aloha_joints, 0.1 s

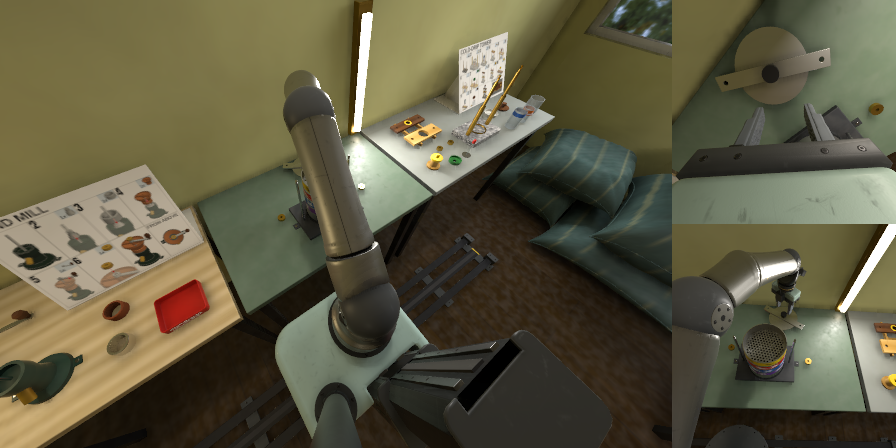R joints 13 53 -14 63 13 66 12, 665 -227 141, -1 0 -100, -62 -78 0, 52. Torso joints 474. Camera -10 110 731, 45 -31 -84, -57 -82 0
[0.220, 0.931, -0.252, 1.097, 0.220, 1.145, 0.204, 0.48, 0.474]

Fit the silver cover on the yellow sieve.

[0.246, 1.049, -0.215, 0.974, 0.211, 1.133, 0.112, 0.48, 0.474]
